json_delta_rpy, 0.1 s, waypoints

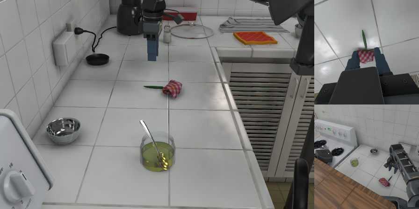R 770 -157 1034, 0 1 -100, -11 -99 -1, 37. Camera 730 859 1432, 2 -86 -51, -100 -3 1

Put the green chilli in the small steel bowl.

{"arm": {"position": {"x": 0.8, "y": -4.6, "z": -4.6}, "rotation": {"roll": -0.2, "pitch": -0.2, "yaw": 0.8}}}
